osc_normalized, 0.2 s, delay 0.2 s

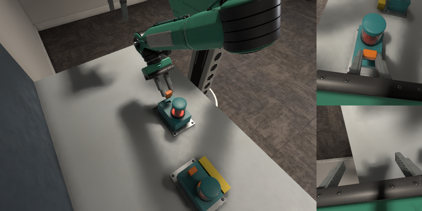R 439 -123 260, 0 0 -100, 0 100 0, 110. L 464 261 113, 4 71 -70, 100 -6 0, 27. Camera 751 578 621, -35 -46 -82, -80 60 1

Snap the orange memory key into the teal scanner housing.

[0.000, 0.000, 0.000, 0.000, 0.000, 0.000, -1.00, -0.001, 0.000, -0.018, 0.000, 0.000, 0.000, 1.00]
